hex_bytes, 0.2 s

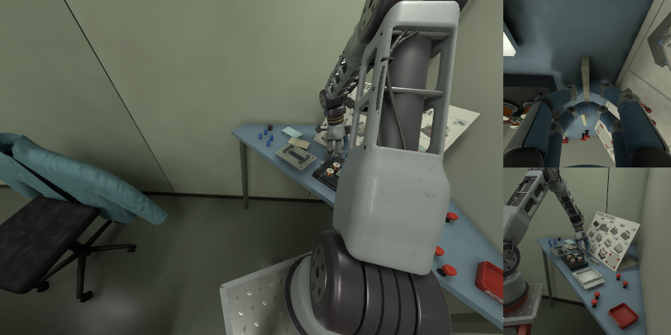R 385 497 544, 33 89 -31, 69 0 72, 3, tips 18 -10 146, 18 9 146, -18 5 146, -18 -6 146. Base. Camera 527, 0 73 69, 100 0 0

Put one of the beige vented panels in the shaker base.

7FB8007F6800800800FFF80087F7AF8007597788007617758008A6780800800800
